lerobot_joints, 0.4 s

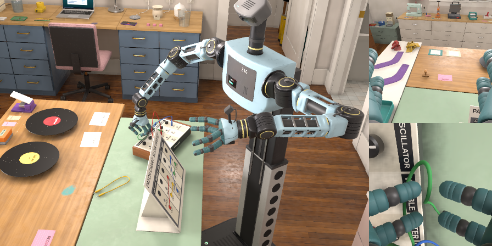R joints 27 65 -70 66 83 -46 57, 360 -502 66, 0 1 -100, 52 -85 -1, 16, tips 19 -16 109, 19 16 109, -19 16 109, -19 -16 109. L joints 75 99 -68 120 -61 15 -113, 544 329 631, 88 -45 -15, -45 -89 0, 112, tips 19 66 131, 19 -66 131, -19 -66 131, -19 66 131. Torso joints 931. Base. Camera 1134 1234 1374, -43 -72 -54, -86 50 2
{"right_j1.pos": 27.4, "right_j2.pos": 65.2, "right_j3.pos": -69.5, "right_j4.pos": 66.1, "right_j5.pos": 82.8, "right_j6.pos": -46.0, "right_j7.pos": 57.2, "right_grip.pos": 14, "right_thumb_x.pos": 18.6, "right_thumb_y.pos": -16.0, "right_thumb_z.pos": 108.9, "right_index_x.pos": 18.6, "right_index_y.pos": 15.8, "right_index_z.pos": 109.0, "right_middle_x.pos": -18.6, "right_middle_y.pos": 15.7, "right_middle_z.pos": 108.7, "right_ring_x.pos": -18.6, "right_ring_y.pos": -16.0, "right_ring_z.pos": 108.9, "left_j1.pos": 74.6, "left_j2.pos": 99.2, "left_j3.pos": -67.5, "left_j4.pos": 119.6, "left_j5.pos": -60.8, "left_j6.pos": 15.0, "left_j7.pos": -113.5, "left_grip.pos": 100, "left_thumb_x.pos": 18.6, "left_thumb_y.pos": 66.1, "left_thumb_z.pos": 131.1, "left_index_x.pos": 18.6, "left_index_y.pos": -66.1, "left_index_z.pos": 131.0, "left_middle_x.pos": -18.6, "left_middle_y.pos": -66.1, "left_middle_z.pos": 131.0, "left_ring_x.pos": -18.6, "left_ring_y.pos": 66.1, "left_ring_z.pos": 131.0, "t1.pos": 931.4, "forward.pos": 0.0, "left.pos": 0.0, "turn_left.pos": 0.0}

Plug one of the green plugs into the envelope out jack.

{"right_j1.pos": 27.3, "right_j2.pos": 64.8, "right_j3.pos": -69.5, "right_j4.pos": 65.5, "right_j5.pos": 82.7, "right_j6.pos": -45.8, "right_j7.pos": 57.1, "right_grip.pos": 6, "right_thumb_x.pos": 18.6, "right_thumb_y.pos": -11.0, "right_thumb_z.pos": 108.9, "right_index_x.pos": 18.6, "right_index_y.pos": 10.8, "right_index_z.pos": 109.0, "right_middle_x.pos": -18.6, "right_middle_y.pos": 10.7, "right_middle_z.pos": 108.7, "right_ring_x.pos": -18.6, "right_ring_y.pos": -11.0, "right_ring_z.pos": 108.9, "left_j1.pos": 74.6, "left_j2.pos": 99.2, "left_j3.pos": -67.5, "left_j4.pos": 119.6, "left_j5.pos": -60.8, "left_j6.pos": 15.0, "left_j7.pos": -113.5, "left_grip.pos": 100, "left_thumb_x.pos": 18.6, "left_thumb_y.pos": 66.1, "left_thumb_z.pos": 131.0, "left_index_x.pos": 18.6, "left_index_y.pos": -66.1, "left_index_z.pos": 131.0, "left_middle_x.pos": -18.6, "left_middle_y.pos": -66.1, "left_middle_z.pos": 131.0, "left_ring_x.pos": -18.6, "left_ring_y.pos": 66.2, "left_ring_z.pos": 131.0, "t1.pos": 931.4, "forward.pos": 0.0, "left.pos": 0.0, "turn_left.pos": 0.0}
